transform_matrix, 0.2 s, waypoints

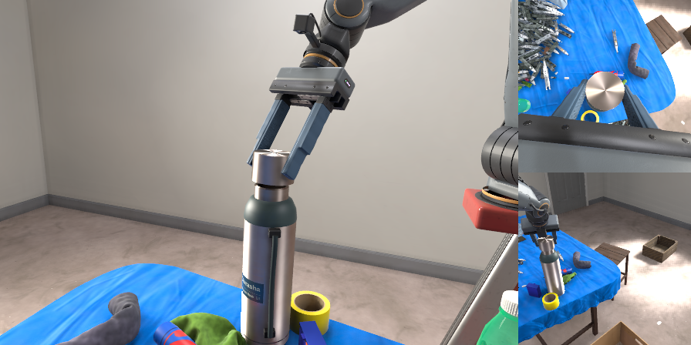R 509 379 305, 26 49 -83, 88 -47 0, 66. Camera 351 898 428, 32 -92 -24, -94 -33 4
matrix: 0.391 0.883 0.261 0.509 0.734 -0.470 0.491 0.379 0.556 -0.001 -0.831 0.305; gripper: 0.066

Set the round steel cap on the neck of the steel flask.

matrix: 0.390 0.883 0.261 0.509 0.733 -0.470 0.492 0.379 0.557 -0.001 -0.830 0.299; gripper: 0.056
